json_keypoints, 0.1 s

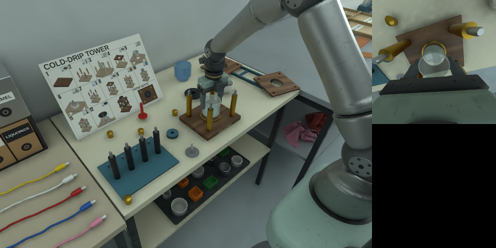R 574 -46 91, 0 0 -100, -17 -99 0, 71. Base. Camera 30 561 690, 57 -49 -66, -65 -76 1
{"arm": {"points": [574.4, -45.3, 211.3, 581.9, -0.9, 91.1, 566.5, -90.4, 91.4]}, "base": [0.0, 0.0, 0.000]}

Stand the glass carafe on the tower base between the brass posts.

{"arm": {"points": [574.6, -45.4, 209.7, 581.7, -3.4, 89.6, 567.1, -88.1, 89.9]}}
